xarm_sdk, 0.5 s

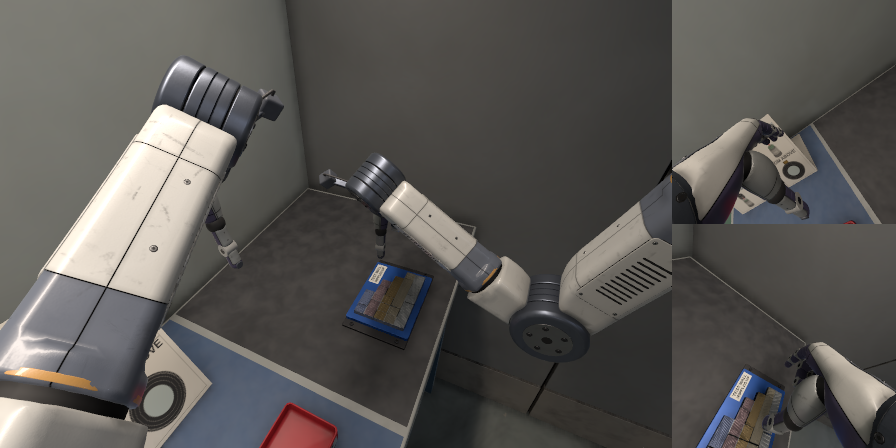R 473 -345 1009, -1 -1 -100, -6 -100 1, 54, tips 15 0 125, 15 94 125, 6 43 74, -10 40 65, -22 39 59. L 625 -21 1191, 0 0 -100, -100 0 0, 96, tips 15 12 123, 21 -106 124, 4 -106 125, -13 -107 122, -28 -104 102. Base. Camera 290 195 1481, 40 -69 -60, -89 -46 -6
right.set_servo_cartesian([472.8, -344.6, 1009.1, 179.6, 0.4, -3.3])
right.set_gripper_position(479)
right.move_thumb(14.8, -0.4, 124.6)
right.move_index(14.6, 94.1, 125.3)
right.move_middle(6.0, 43.4, 74.0)
right.move_ring(-9.6, 40.3, 65.5)
right.move_little(-21.6, 38.6, 59.0)
left.set_servo_cartesian([624.6, -21.3, 1190.6, 180.0, 0.0, -90.0])
left.set_gripper_position(850)
left.move_thumb(15.0, 12.0, 123.1)
left.move_index(21.1, -105.6, 124.2)
left.move_middle(4.0, -106.2, 125.3)
left.move_ring(-12.6, -106.9, 121.5)
left.move_little(-28.2, -104.4, 102.2)
base.move(0.0, 0.0, 0.0)

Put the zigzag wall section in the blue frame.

finish()
